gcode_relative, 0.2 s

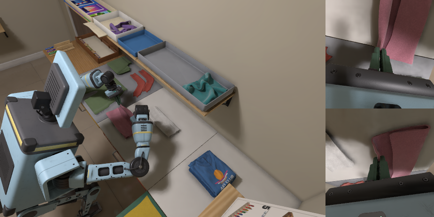R 574 -103 828, 5 37 -93, -100 0 -5, 4. L 570 118 830, 6 -37 -93, -100 0 -7, 4. Base. Camera 194 -767 1831, 44 49 -75, 77 -64 3

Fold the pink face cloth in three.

T1 G91 G1 X-13.4 Y-1.3 Z3.0 A1.1 B-3.0 C-0.2 S1.5
T2 G91 G1 X-12.1 Y-0.5 Z1.9 A-0.7 B-3.1 C0.0 S0.9
